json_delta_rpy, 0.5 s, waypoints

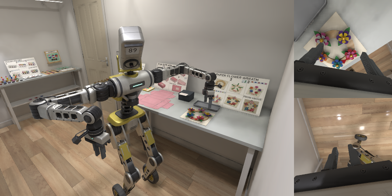R 309 -374 153, 0 0 -100, -94 -34 0, 28. L 331 493 125, 0 0 -100, 72 -69 0, 100. Base. Camera 886 -546 672, -71 57 -40, 64 77 -4

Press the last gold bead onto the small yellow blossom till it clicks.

{"right": {"position": {"x": -0.1, "y": 0.0, "z": 0.0}}, "left": {"position": {"x": -58.9, "y": -60.1, "z": 43.9}, "rotation": {"roll": -0.1, "pitch": 0.2, "yaw": 0.1}}, "base": {"forward": -0.1, "left": 0.0, "turn_left": 0.0}}
